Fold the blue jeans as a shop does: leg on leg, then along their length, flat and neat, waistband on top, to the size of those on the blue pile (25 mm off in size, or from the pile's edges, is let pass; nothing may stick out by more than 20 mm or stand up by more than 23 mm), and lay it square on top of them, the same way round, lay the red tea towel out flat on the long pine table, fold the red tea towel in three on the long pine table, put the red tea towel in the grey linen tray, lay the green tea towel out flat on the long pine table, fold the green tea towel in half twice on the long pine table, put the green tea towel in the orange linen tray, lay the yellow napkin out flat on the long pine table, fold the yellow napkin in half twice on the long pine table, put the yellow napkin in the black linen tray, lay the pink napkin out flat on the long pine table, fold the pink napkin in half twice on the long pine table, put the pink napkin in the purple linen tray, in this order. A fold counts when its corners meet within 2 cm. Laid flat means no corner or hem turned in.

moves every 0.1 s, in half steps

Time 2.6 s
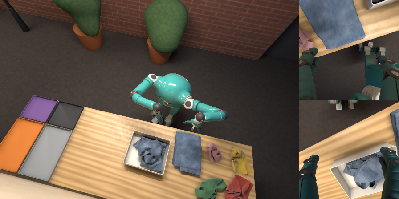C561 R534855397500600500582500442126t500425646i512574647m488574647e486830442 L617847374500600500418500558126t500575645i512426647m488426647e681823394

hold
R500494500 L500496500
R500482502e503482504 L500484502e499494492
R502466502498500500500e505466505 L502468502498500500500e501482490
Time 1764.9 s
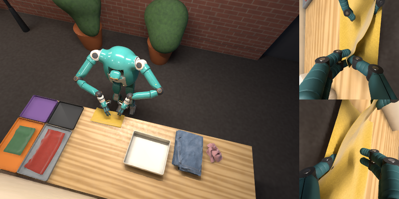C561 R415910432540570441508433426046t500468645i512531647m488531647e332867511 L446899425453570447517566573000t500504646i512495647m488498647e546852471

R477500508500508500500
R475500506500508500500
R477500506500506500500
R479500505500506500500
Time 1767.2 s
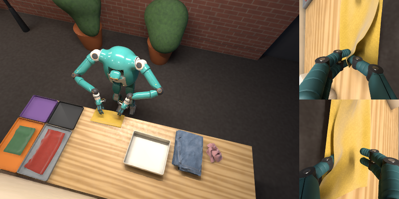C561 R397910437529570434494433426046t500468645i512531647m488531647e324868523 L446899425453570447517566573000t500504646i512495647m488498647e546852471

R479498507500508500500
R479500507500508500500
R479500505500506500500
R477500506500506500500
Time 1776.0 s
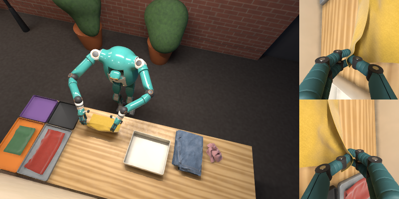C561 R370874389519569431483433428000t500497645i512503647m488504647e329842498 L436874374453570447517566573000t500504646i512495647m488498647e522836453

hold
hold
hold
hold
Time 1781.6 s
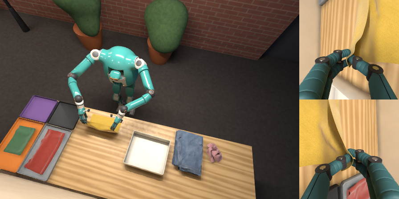C561 R370876393519570431483433428000t500497645i512503647m488504647e327843500 L436876379453570447517566573000t500504646i512495647m488498647e524836454

R498518535502500500500 L502516533
R502520533 L504514532
R507520529 L507516531502500500500
R507522529502500500500 L507520529
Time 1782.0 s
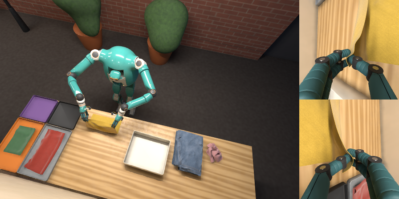C561 R370880401519571432483434427000t500497645i512503647m488504647e324845505 L437879385453571448517565574000t500504646i512495647m488498647e528838455

R507522527 L507524527502500500500
R507526527502500500500 L507528527
R507528527 L506530525502500500500
R504528526 L505532528
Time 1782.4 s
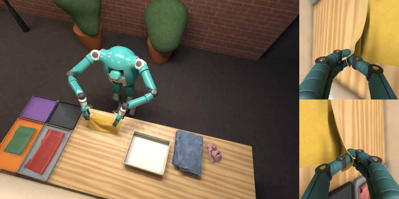C561 R372886407519571432483435426000t500497645i512503647m488504647e322848509 L439886391453572449518564574000t500504646i512495647m488498647e531841457

R504526524502500500500 L505528528
R506528525 L505528528502500500500
R508528525502500500500 L505526528
R507528527502500500500 L507528529502500500500
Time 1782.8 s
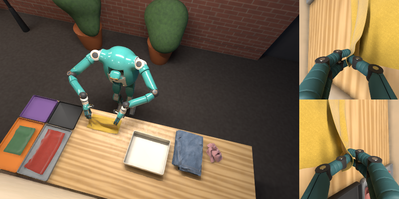C561 R373892412519572433482436426000t500497645i512503647m488504647e320851513 L440892398453573449518564575000t500504646i512495647m488498647e534844460

R507526527502500500500 L507528529502500500500
R507528527504500499500 L507528529504502499500
R506526525 L508528525
R504528526504500499500e498520519 L508530523502500500500
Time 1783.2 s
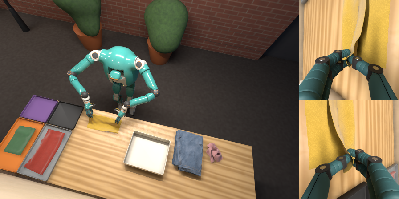C561 R374898418520573435482437424000t500498645i512503647m488504647e319854516 L441898404453574451518562576000t500504646i512495647m488498647e536847462

R504530526 L507530521502500500500
R505530521 L507530521502500500500
R504532516 L507532519
R505534513 L506534517
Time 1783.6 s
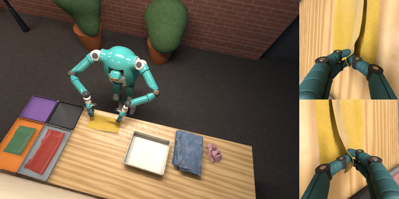C561 R375904422520574435482438424000t500498645i512503647m488504647e319858520 L443905408454574452518561577000t500504646i512495647m488498647e538851465

R505536511 L505532513
R504534509 L504530509
R502528510 L502526508
R501520506 L501520506
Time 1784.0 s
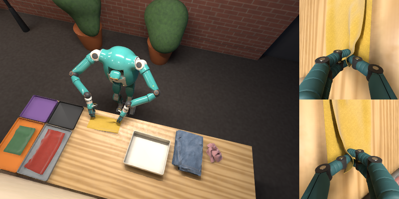C561 R376911424520574435482438424000t500498645i512503647m488504647e320862522 L443911410454574452518561577000t500504646i512495647m488498647e538854467

R501514504 L501514504
hold
hold
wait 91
R500502502 L500502498
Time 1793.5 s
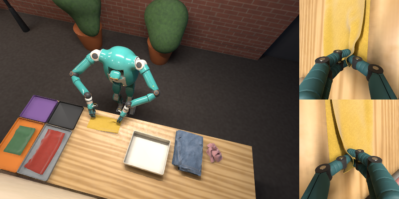C561 R376912425520574435482438424000t500498645i512503647m488504647e320863523 L443912410454574452518561577000t500504646i512495647m488498647e538855467

R501506504 L500504498
R501504504
L500502500
hold
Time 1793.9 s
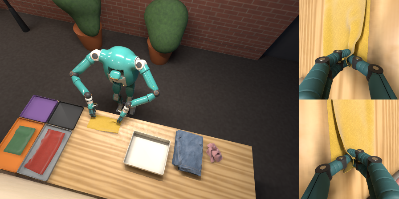C561 R376913425520574435482438424000t500498645i512503647m488504647e320863523 L443913410454574452518561577000t500504646i512495647m488498647e538855467

R500500500
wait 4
R498494492t500524485m500479488 L499494494t500474484i500520489m500520489
R497490486t500514491i500489493m500488493 L497490486t500484490i500511493m500510493
R496490484t500493498i500507498m500506498 L496490484t500505497i500494498m500492498
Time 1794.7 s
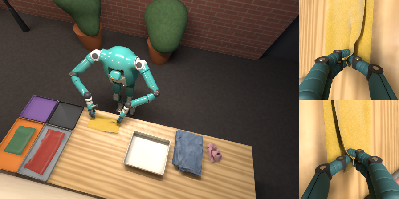C561 R376912423520574435482438424000t500497645i512504647m488504647e320862522 L443911408454574452518561577000t500504645i512494647m488497646e538855466

R497494488t500479500i500519499m500518499 L497494488t500520500i500482500m500482500
R499496496t500476502i500522501m500521500 L499498496t500523501i500481501m500478501
R501500506t500481502m500518501 L501502506t500519501i500484501m500482501
R504502516t500492501i500508501m500508501 L504502516t500508500i500493500m500491500
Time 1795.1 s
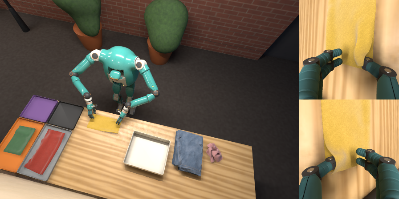C561 R376911423520574436482438424033t500474646i512524647m488524647e320862521 L443911408454574452518561577033t500526645i512476647m488476646e537854466

R505500521t500498500i500502500m500502500 L507500521t500501500i500498500m500497500
R504498526t500501500 L508500523
R505500528 L506498525
R505496528 L504494526
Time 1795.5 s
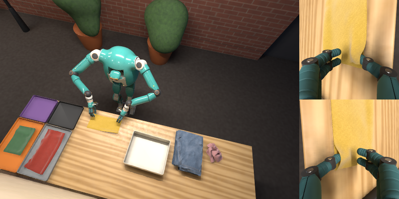C561 R377911429520574435482438424033t500474646i512525647m488525647e319862525 L444911414454574452518561577034t500526645i512475647m488475646e540855468

R507492527 L504490526
R507488529 L507486527
R508486527 L507486527
R506492515 L504492518
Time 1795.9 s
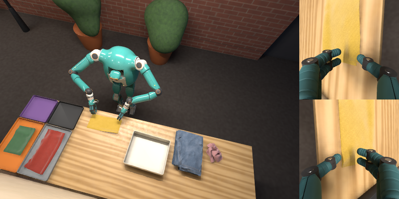C561 R378908435520574435482438424033t500474646i512525647m488525646e317862528 L445908419454574452518561577034t500526645i512475647m488475646e543854470

R501498506 L501498506
hold
hold
R499498496t500496500i500504500m500504500 L500500498t500505500i500496500m500496500
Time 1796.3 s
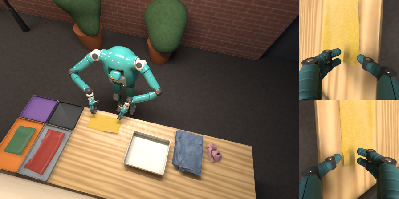C561 R378908435520574435482438424033t500474646i512525647m488525646e317862528 L446908419454574452518561577034t500526645i512475647m488475646e543854470

R498496492502500500500t500487500i500512500m500513500 Lt500513500i500488500m500488500
R499494488t500484500i500516500m500516500 L499498496502500500500t500516500i500485500m500484500
R498492484502500500500 L501498494i500488500m500488500
R499490480502500500500i500507500 L500496492504500499500
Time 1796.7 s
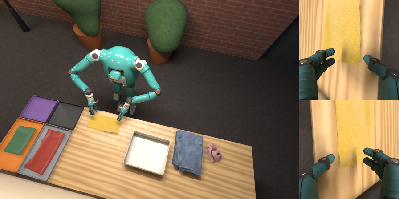C561 R378907432520575437482439423063t500459646i512539647m488539647e317860526 L446908418454575453519560578063t500541645i512461647m488461647e543854469

R499492478504500499500 L500496492
R498494476 L500496490504500499500
R496496476502500500500 L500498490
R497496478502500500500 L500498490504500499500
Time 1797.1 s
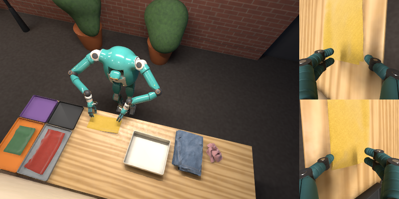C561 R377906427520576438481441422065t500458646i512541647m488541646e318859522 L446907416454577455519558579066t500542645i512460647m488460647e542852468

R497498480504500499500 L500498490
R497500478504500499500 L498500490504500499500
R499500478504500499500 L498502490504500499500
R499506478504500499500 L497504488504500499500
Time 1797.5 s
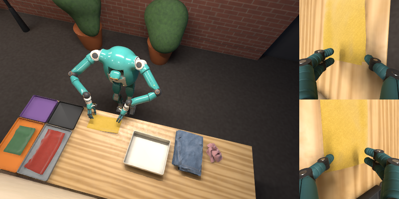C561 R377906422521577440481443420065t500458646i512541647m488541646e320857518 L445907414455578457519556581066t500542645i512460647m488460647e541851466

R499510480506500499500 L497508488504500499500
R500514484 L498508490504500499500
R503512487504500499500 L498508492504500499500
R502510491 L499506494504500499500
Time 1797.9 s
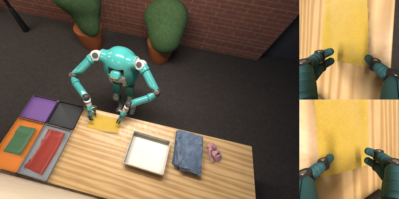C561 R377908419522579443480446418065t500458646i512541647m488541646e322858514 L445909412455580459520553582066t500542645i512460647m488460647e539851465

R501506494 L499504496
hold
R500500498
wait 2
L500498498
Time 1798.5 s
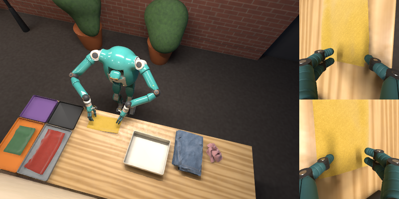C561 R377909418522579443481446418065t500458646i512541647m488541646e323858514 L445909412455580460520553583066t500542645i512460647m488460647e538851465

L499496496
R500502500 L499496494
L498496492
R500504500 L498498492
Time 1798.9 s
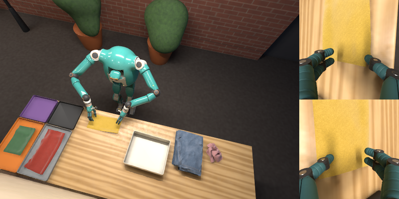C561 R377909418522579443481446418065t500458646i512541647m488541646e323858514 L444908411455580460520553583066t500542645i512460647m488460647e538850464

R498504500 L499502494
R498504500 L500506498
L500506498
R500502500
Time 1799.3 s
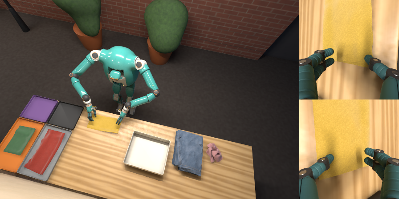C561 R377910418522579443481446418065t500458646i512541647m488541646e323858514 L444909410455580460520553583066t500542645i512460647m488460647e537850464

hold
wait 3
L500502500
R500502498t500499500
L500502500
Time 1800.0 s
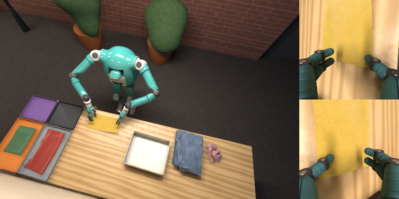C561 R377910418522579443480447418065t500459646i512541647m488541646e323858514 L444910410455580460520553583066t500542645i512460647m488460647e537851464

R500502500 L498502500
Rt500498500 L498504500
hold
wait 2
L501502498
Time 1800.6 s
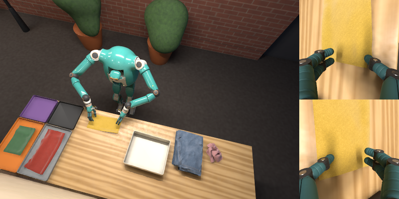C561 R377910418522579443480447418065t500459645i512541647m488541646e323858514 L444910410455580460520553583065t500541645i512460647m488460647e537851464

R500504498t500497500 L503502497
L507502496
R500502498 L507502496
L507504496t500502501
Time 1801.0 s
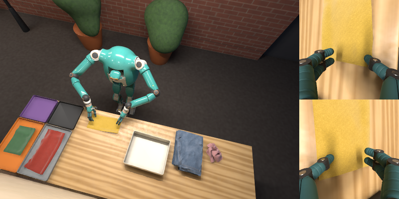C561 R377910418522579443480447418065t500459645i512541647m488541646e323858514 L445910410455580460520553583064t500541645i512460647m488460647e538851464

R500502498500500500500t500497500 L507504496
L509504496
Rt500497500 L509504494t500503500
L507504496t500504500
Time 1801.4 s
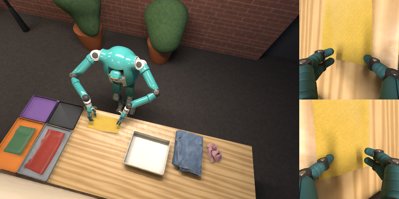C561 R377910418522580444480447418065t500458645i512541647m488541646e323858514 L446910409455580460519552583064t500540646i512460647m488460647e538850465

L505504497
Rt500497501 Lt500505500
hold
Lt500505500
R500502498 Lt500505500
hold
R500498498500498500500t500488500i500509500m500509500 L502502500t500505500
